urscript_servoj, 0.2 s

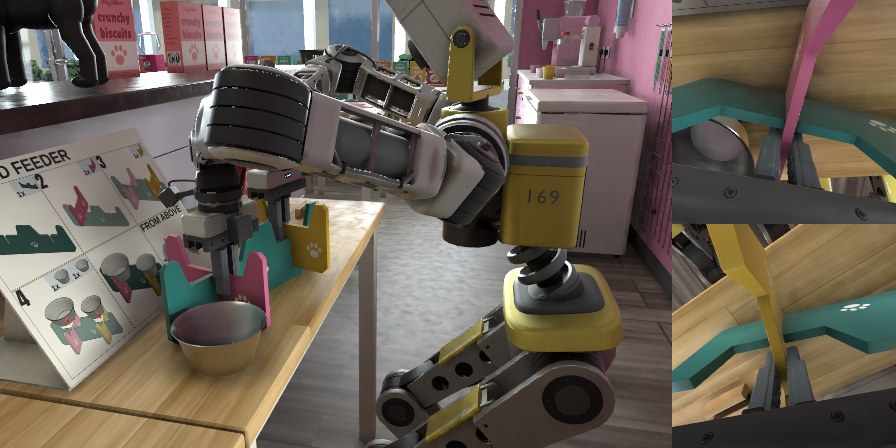R joints 113 9 -105 99 -68 76 -79, 369 28 85, -1 0 -100, 29 96 0, 9. L joints 124 52 -125 118 -74 75 41, 381 223 65, -1 1 -100, -28 -96 0, 9. Torso joints 230. Base. Camera 17 911 408, 26 -92 -31, -96 -26 -2
servoj([1.9808, 0.1583, -1.8401, 1.7328, -1.1830, 1.3219, -1.3818]) # right
rq_move(235) # right
servoj([2.1725, 0.9074, -2.1883, 2.0636, -1.2985, 1.3156, 0.7218]) # left
rq_move(235) # left
set_torso([0.230])
set_base([0.000, 0.000, 0.0000])

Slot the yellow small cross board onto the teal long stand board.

servoj([1.9639, 0.1575, -1.8524, 1.7398, -1.2014, 1.3049, -1.3755]) # right
rq_move(255) # right
rq_move(255) # left
